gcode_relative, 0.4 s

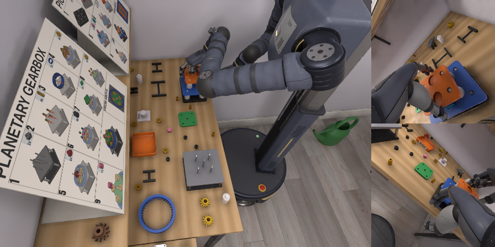R 271 -40 872, 0 0 -100, 94 35 0, 40, tips 15 19 124, 24 74 125, 6 74 125, -10 40 66, -22 40 59. L 417 -96 916, -2 15 -99, -97 -23 -2, 96, tips 15 12 123, 24 -105 124, 6 -105 125, -10 -40 66, -21 -40 59. Base. Camera 399 740 1710, 3 -56 -83, -99 -10 3

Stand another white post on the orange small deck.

T1 G91 G1 X0.0 Y0.0 Z0.0 A0.0 B0.0 C0.0 S40.0
T2 G91 G1 X0.4 Y6.1 Z22.2 A0.0 B0.0 C0.5 S96.0
